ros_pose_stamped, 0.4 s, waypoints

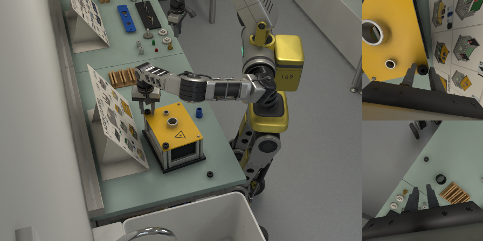R 399 -300 212, 0 0 -100, 30 95 0, 20. L 486 168 148, 0 0 -100, 100 1 0, 33. Base. Camera 239 1504 1475, 6 -70 -72, -100 -8 0
right_pose: {position: {x: 0.3994, y: -0.2999, z: 0.2124}, orientation: {x: 0.154, y: 0.988, z: 0.001, w: 0.002}}
right_gripper: {position: 0.0202}
left_pose: {position: {x: 0.4861, y: 0.1682, z: 0.1485}, orientation: {x: 0.705, y: 0.709, z: 0.000, w: 0.001}}
left_gripper: {position: 0.0327}
base: {forward: 0.0000, left: 0.0000, turn_left: 0.000}

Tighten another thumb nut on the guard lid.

right_pose: {position: {x: 0.3994, y: -0.2998, z: 0.2125}, orientation: {x: 0.154, y: 0.988, z: 0.001, w: 0.002}}
left_pose: {position: {x: 0.4864, y: 0.1685, z: 0.1484}, orientation: {x: 0.550, y: 0.835, z: -0.001, w: -0.002}}
